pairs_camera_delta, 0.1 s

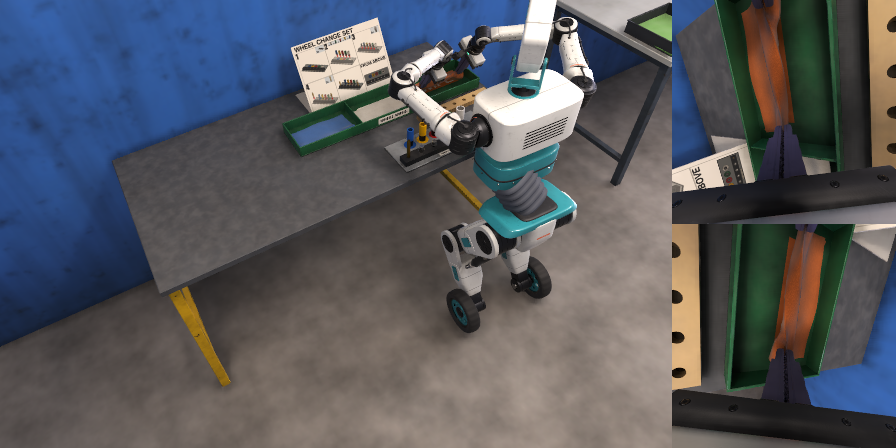R 547 -682 2346, -14 25 96, -44 -88 17, 2. L 379 -608 2302, -14 25 96, 43 89 -17, 3. Base. Camera 2264, -8 -65 -76

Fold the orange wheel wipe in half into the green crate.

R: position x=+5 y=+11 z=+0 rotation rx=-1.6 ry=+0.8 rz=-0.5 grip=-2 | L: position x=+4 y=+13 z=-1 rotation rx=-2.1 ry=+0.3 rz=-0.7 grip=-3 | base forward=+0 left=+0 turn_left=+0.0
